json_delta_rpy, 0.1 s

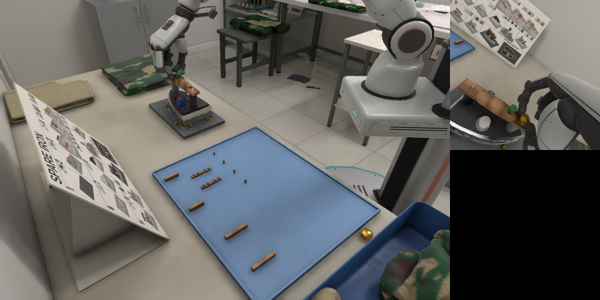R 800 8 130, 0 0 -100, 76 65 0, 0, tips 10 52 154, 39 79 157, 9 63 98, -14 59 88, -31 58 79. Base. Camera 537 955 551, 7 -79 -61, -100 -8 -2

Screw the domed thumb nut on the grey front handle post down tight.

{"arm": {"thumb": {"thumb_x": 1.3, "thumb_y": -0.8, "thumb_z": 0.3}}}
